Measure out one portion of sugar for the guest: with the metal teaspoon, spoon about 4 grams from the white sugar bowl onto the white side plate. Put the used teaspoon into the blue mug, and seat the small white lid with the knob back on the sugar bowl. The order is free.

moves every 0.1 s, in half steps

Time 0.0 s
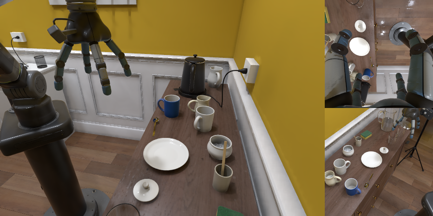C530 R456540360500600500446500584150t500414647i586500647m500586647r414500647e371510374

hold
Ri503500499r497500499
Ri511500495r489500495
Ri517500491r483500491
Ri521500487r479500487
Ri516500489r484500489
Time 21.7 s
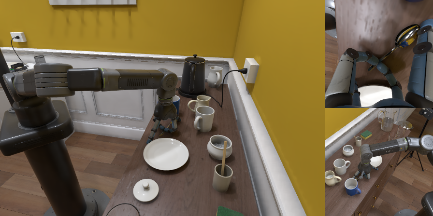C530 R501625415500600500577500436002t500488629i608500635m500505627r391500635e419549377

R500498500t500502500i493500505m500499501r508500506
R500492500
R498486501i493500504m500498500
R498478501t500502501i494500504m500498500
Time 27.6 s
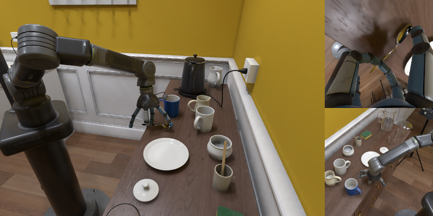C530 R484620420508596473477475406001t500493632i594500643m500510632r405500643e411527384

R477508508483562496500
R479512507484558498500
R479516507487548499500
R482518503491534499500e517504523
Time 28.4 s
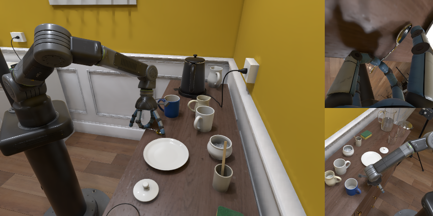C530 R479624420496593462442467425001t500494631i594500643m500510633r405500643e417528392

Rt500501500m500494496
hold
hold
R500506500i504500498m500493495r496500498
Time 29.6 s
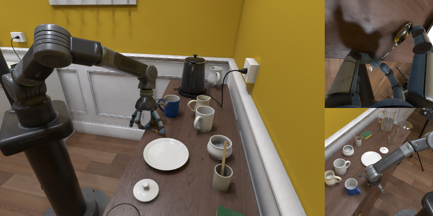C530 R479625420497593463442468425006t500493628i596500642m500515633r404500642e417528392

Rt500481506i515500491m500505500r485500491
Rt500481506i514500490r486500491
Rt500483507i509500493r491500493
R499512503499500503500t500484507i504500496r495500496
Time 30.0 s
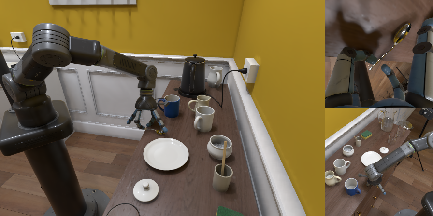C530 R479624420497593463442468425020t500483629i609500634m500519633r388500632e416527391

R499510503t500485508i502500498r497500497
R501500502
R501490502499498503500t500486508
R500480500505496496500t500489507r497500497
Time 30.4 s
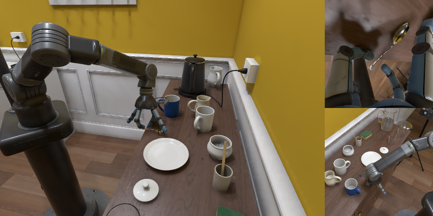C530 R479623420497593464442469425031t500473635i608500635m500519633r388500632e416527391

R499474498510494487500t500494504
R498472496517492480500t500502501
R497472499523490473500t500510496
R497472497527488471500t500511496
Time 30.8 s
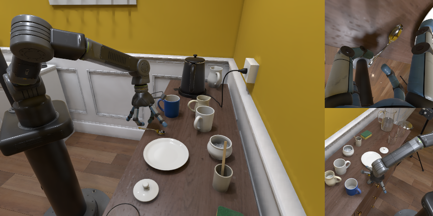C530 R479618420512596475443486419028t500475635i608500635m500519633r388500632e407522385

R497474497525488472500t500508496e424466461
R499482498516492482500
R498492501507496491500
hold
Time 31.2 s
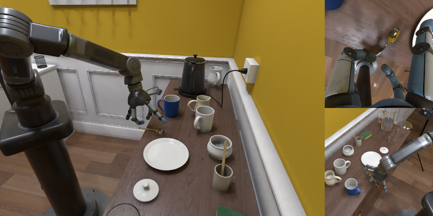C530 R479615421523596485446500416022t500481633i608500635m500519633r388500632e397517380

R500500500
hold
Ri508500493
Rt500492506i504500496m500508506r500501500
Rt500473515i494500504m500528515r509500507
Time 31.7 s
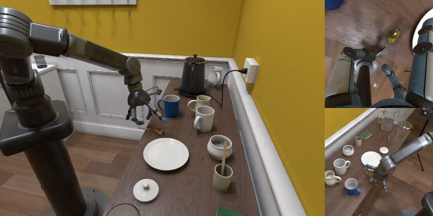C530 R479615421523596485446500416031t500476636i610500634m500523637r389500632e397517380

Rt500451516i482500511m500550515r520500512
Rt500446507i482500510m500552507r523500512
Rt500462499i485500507m500541499r517500508
Rt500480496i492500503
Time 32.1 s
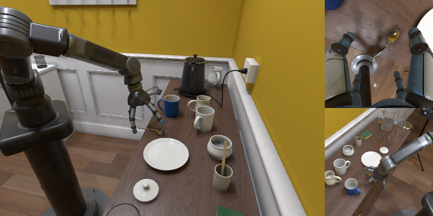C530 R479615421523596485446500416146t500419648i589500646m500580648r412500646e397517380

hold
hold
R489500535502506484500t500505500i496500500m500498499r503500500
R480502570503512466500t500514500i491500500m500492500r509500500
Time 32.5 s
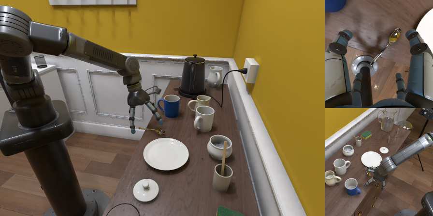C530 R478615424528595485444503417150t500418647i584500647m500583647r416500647e397516381

R469504590504518453500i488500500m500489500r512500500
R467508581503518451500t500509500i489500500m500489500r511500500
R465512570505518450500t500505500i489500500m500489500r511500500e499464564
R466516554505518450500t500504500i489500500m500489500r511500500e524498531
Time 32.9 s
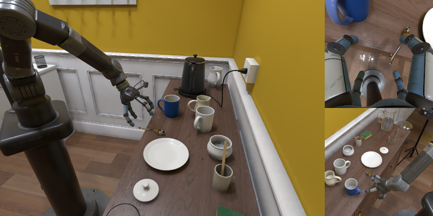C530 R473616438554582481439523424123t500431647i569500647m500569647r431500647e395507394

R467520540507520449500t500504500i489500500m500489500r511500500e553534501
R468522527506522443500t500505500i489500500m500489500r511500500e580556498
R466526512507526434500t500507500i489500500m500489500r511500500e603574521
R466532491506528428500t500508500i489500500m500489500r511500500
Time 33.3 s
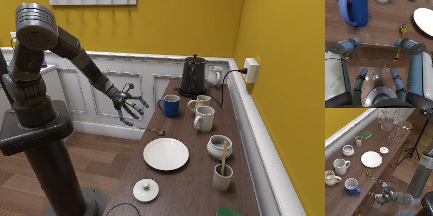C530 R468620442577558474442547434102t500437647i556500647m500556647r444500647e407515395

R465536469505528426500t500509500i488500500m500489500r511500500
R471536443505526426500t500509500i488500500m500488500r512500500
R479536422504526429500t500508500i488500500m500488500r512500500e592632543
R489528429502520445500t500509500i488500500m500488500r512500500e561598537
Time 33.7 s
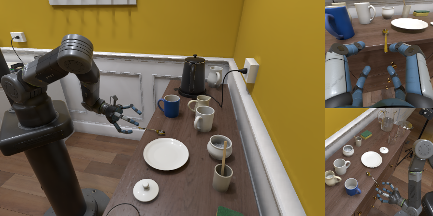C530 R463625431590521462459573445078t500448647i542500647m500542647r458500647e427536403

R495516459500512470500t500512500i487500500m500487500r513500500e531552526
R500504485t500512500i487500500m500487500r513500500
Rt500512500i487500500m500487500r513500500
R501500497t500512500i488500500m500488500r512500500
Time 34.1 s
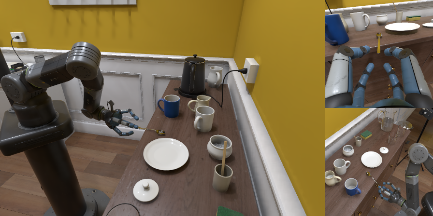C530 R463626428590514459464576446048t500463647i527500647m500527647r473500647e431543406

Rt500512500i494500500m500493500r506500500
Rt500513500i495500499m500495499r505500499
Rt500502499i496500498m500496498r504500498
Rt500506497i487500495m500487495r513500495
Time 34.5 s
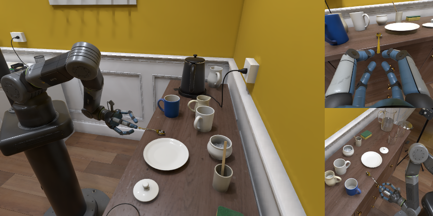C530 R463626427590514459464576446030t500474646i520500646m500520646r480500646e431543406

Rt500502500i499500500m500499500r501500500
R511502495t500503501
R524506490502502499500t500502501
R531506487t500502499i497500499m500498499r503500499
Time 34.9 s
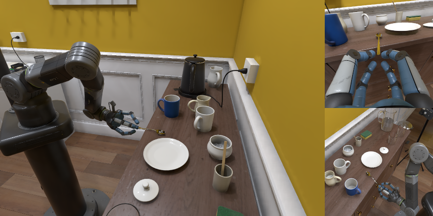C530 R466627426590514458463576447025t500478646i519500646m500519646r480500646e431543406

R531504487t500507497i488500495m500488495r512500495
R529502486t500501501i502500501m500502501r499500501
R525500487m500505502r495500502
R516500491t500498502e496490500
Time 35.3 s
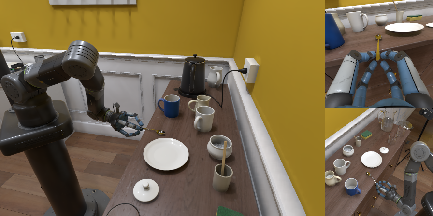C530 R471627424590514458463576447023t500480647i519500646m500518646r482500646e430541404

hold
R502500499i501500500
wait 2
R502498504
R502498506t500504500i497500500m500497500r503500500
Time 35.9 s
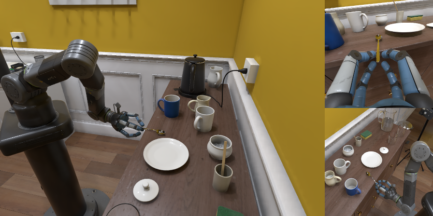C530 R471627424590514458463576447025t500480647i520500647m500520646r480500646e429540404

Rt500506500i495500500m500495500r505500500
Rt500506500
Rt500506500i495500500m500495500r505500500
Rt500506500i495500500m500495500r505500500
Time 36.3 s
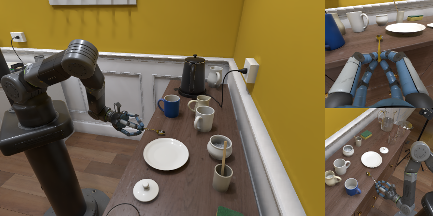C530 R471627424590514458463576447013t500486647i516500647m500515647r485500647e429540404

Rt500506500i495500500m500495500r505500500
Rt500501500i500500499m500495500r505500500
Rt500499499m500494500r506500500
Rm500494500r506500500
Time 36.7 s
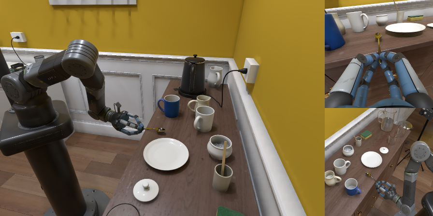C530 R471627424590514458463576447005t500489647i514500646m500510647r490500647e429540404

Rt500501499i500501500m500495499r505500499
Rt500506498i494500498m500494496r506500496
hold
R500498500t500507497i492500497m499493495r507501495
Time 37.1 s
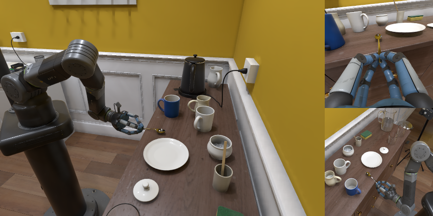C530 R471627424590514458463576447002t500490647i513500646m501508647r491500647e429540404

Rt500509495i489500494m499488492r512500492
R502494499t500511494i486500492m499485491r515501491
R503486497i486500492
R505478496t500509495
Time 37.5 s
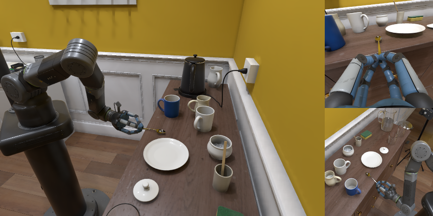C530 R472626424590514458463576447000t500493646i512500645m501508646r494498645e429539404

R507472495m499485491
R513468494
R518464492
R524464490
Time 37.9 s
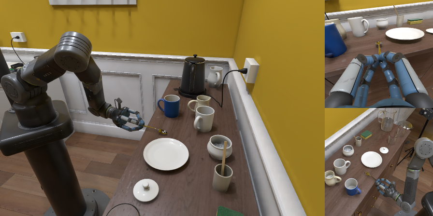C530 R474620423590514458463576447000t500493646i512499645m501508646r494498645e425533402

R518472490i487502493
hold
hold
R501500502
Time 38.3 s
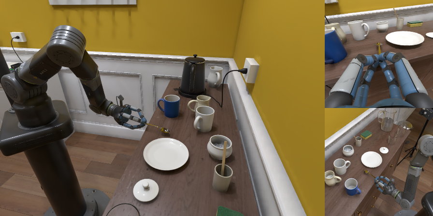C530 R476617422590514458463576447000t500493646i512499645m501508646r494498645e422529401

Rt500509495i488502494
hold
hold
R528474479500500504500t500512492i483502490m499480487r517501489e470484454
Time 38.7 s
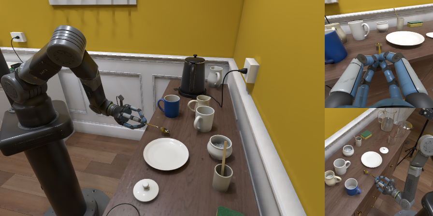C530 R476617422590514458463576447000t500493646i511499645m501508646r494499645e422530401

R557448460499500509500t500513492i482503489m499479486r518501488e436464421
R579428446500500511500t500514491i481503488m499477485r520501487e416442425
R582426452502498514500t500516490i479502486m499475482r522501484
R582428454503498518500t500518488i476502484m499472480r525501482
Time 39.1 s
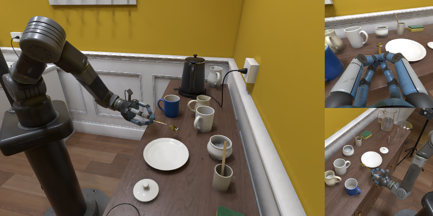C530 R488606414588520458458574447000t500493645i511499645m500508646r494499645e410521390

R580430453505500522500t500519487i475503483m500471478r526501480
R581434450507500525500r526501481e429438511
R581436450509500531500m500471479
R581438450513500536500i476503484
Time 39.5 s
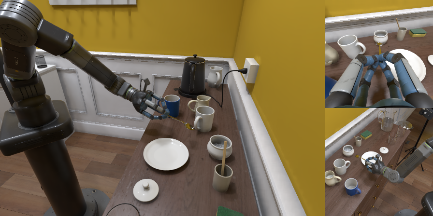C530 R503594405584535458446568450000t500494645i510500645m500508646r495499645e397510391

R580440453517500539500t500518488
R581444455517500539500m499471479
R580448459516500537500
R580454459516500537500
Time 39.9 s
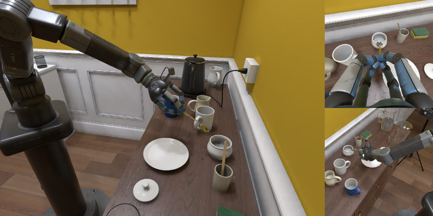C530 R518584397572558462431558456000t500493645i510500645m500508646r494499645e395508392

R580462459518500536500t500515490i481503488m500476483r521501485
R566474465515500530500t500512492i484503490m500479486r518501488
R537488480
hold
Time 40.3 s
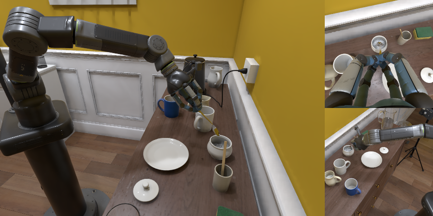C530 R529580391559574468421547462000t500494645i510500645m500508646r494499645e405518387

R502498499
R500500500500500500500i484503491
hold
R500500500
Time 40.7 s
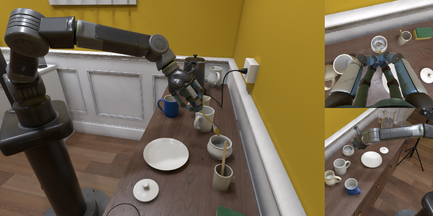C530 R530579390559574468421547462000t500493645i510500645m500508646r494499645e405518387

hold
R503500497499496507500
R509502492500486520500
R520506487500480530500
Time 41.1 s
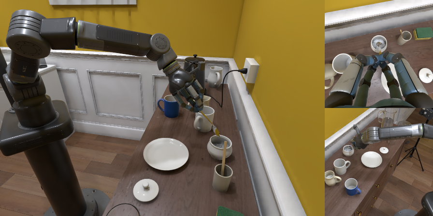C530 R530579390557577470420543459000t500493645i510500645m500508646r494499645e407520387

R527510482507482536500
R529520486509486537500
R526532484512492532500t500512493
R521544493510496524500
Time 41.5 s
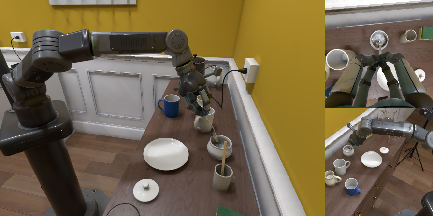C530 R535583387540589479416527453000t500493645i510500645m500508646r494500645e419533389

R513548494506498515500
R506548498502500504500m500479486
R497540499495500493500e487494484
R494536502493500483500e468472470
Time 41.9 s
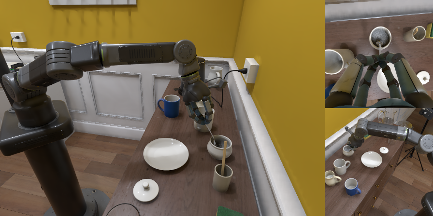C530 R536592387536591481415524453000t500493645i510500645m500509646r494500645e422538390

R489530505489500474500
R488530503486500467500
R489530505485500465500
R494532502485500465500
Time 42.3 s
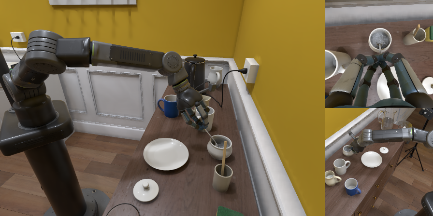C530 R535597387552581474420535450000t500493645i510500645m500509646r494500645e414530385

R498532501485500465500e478476494
R497530499484500463500e484490489
R496526502484500463500e488502481
R493522505484500463500e491510480
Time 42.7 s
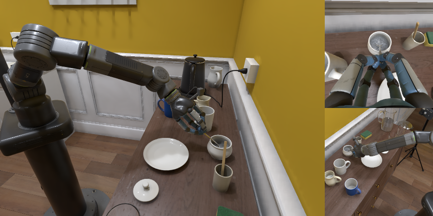C530 R535602387568565466430547446000t500494645i510500645m500509646r494500645e411527383

R491518504484500463500
R489518505484500463500t500514491i482503489m500476484r522500485
R485518506484500463500t500516489i479503486m500473481r525500482
R480514509484500463500t500518488i477503485m501471479r528500480
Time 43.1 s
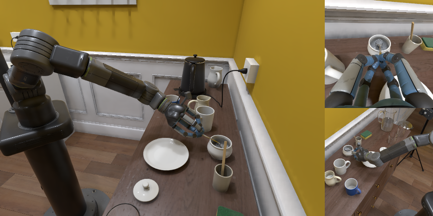C530 R533605388581544461441556441000t500493645i510500645m499509646r493500645e410531379

R473508514484500463500
R471502514484500463500t500518488i477503485
R475494513484498463500
R480488509485500465500r526500480
